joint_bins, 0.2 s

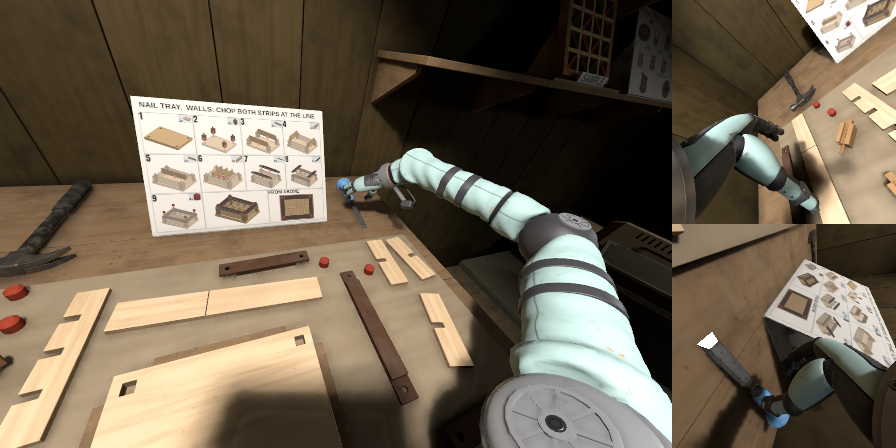R joints 63 90 -47 79 125 -48 -62, 641 -484 64, 52 -31 -79, 51 86 0, 40, tips 13 13 105, 18 65 105, 4 65 105. L joints 65 98 -14 125 123 -106 84, 455 303 188, 0 0 -100, -100 0 0, 81, tips 13 10 103, 18 -89 104, 3 -90 105. Torso joints 155. Base. Head -35 25. Camera 200 -53 401, 62 -51 -59, -55 -82 14

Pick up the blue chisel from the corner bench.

133 109 140 89 160 91 85 128 128 128 128 128 128 128 128 128 128 128 128 128 128 128 128 128 255 128 128 128 128 128 128 128 128 128 128 128 128 128 128 128
